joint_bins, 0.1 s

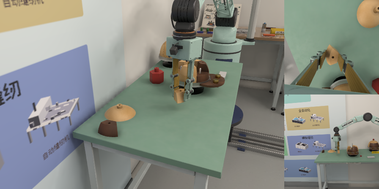R joints 20 58 57 0 65 20, 994 -351 80, 1 0 -100, -65 -76 -1, 47. Torso joints 41. Base. Camera 1923 -396 512, -90 -12 -43, -12 99 -2

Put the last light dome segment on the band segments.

129 123 136 128 125 150 54 128 128 128 128
